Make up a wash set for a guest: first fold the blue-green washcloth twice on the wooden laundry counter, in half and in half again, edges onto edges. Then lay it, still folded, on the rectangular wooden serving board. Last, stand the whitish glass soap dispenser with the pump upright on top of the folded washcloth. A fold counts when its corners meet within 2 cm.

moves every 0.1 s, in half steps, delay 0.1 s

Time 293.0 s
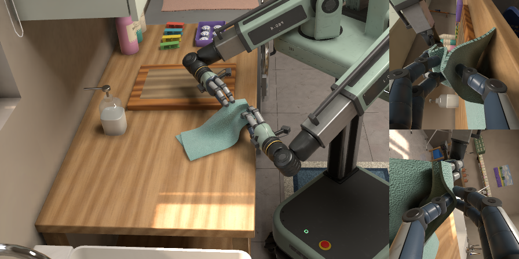C538 R509732573546510412485403482000t500490647i512505647m488506648e505716628 L522742562462505592507600497012t500510646i512474647m488488647e566727517

Li500505500
Li500506500
Li500506500
Li500506500
R500502504 Li500506499
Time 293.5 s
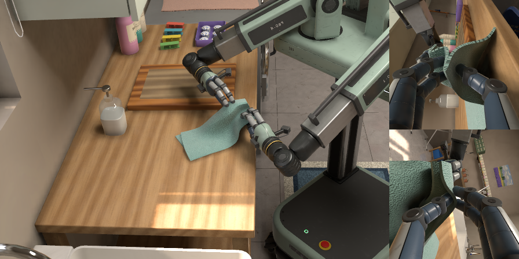C538 R509732573546510412485403482000t500490647i512505647m488506648e505716628 L522742562462505592507600497008t500511646i512482647m488488647e566727517

R497504511501500497500 Li500506499
R494506517502500496500 Li500506499
R493508520 Li500505500m500501499
R494510522503500498500 Li500505500
R496510521504500500500 Li500506500
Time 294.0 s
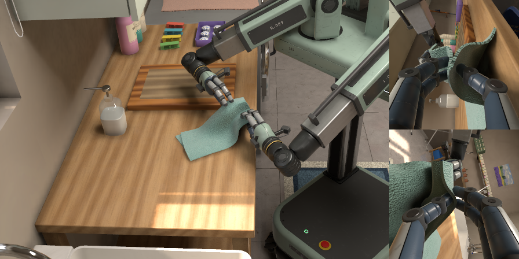C538 R507733576546510412484403481000t500490647i512505647m488506648e503716631 L522742562462505592507600497007t500511646i512488647m488487647e566727517

R497512518506500499500 Li500506499
R497514515506500499500 Li500507499
R496516514507500501500 Li500507499
R495520512507500501500 Li500507499
R495522512510500501500 Li500508499
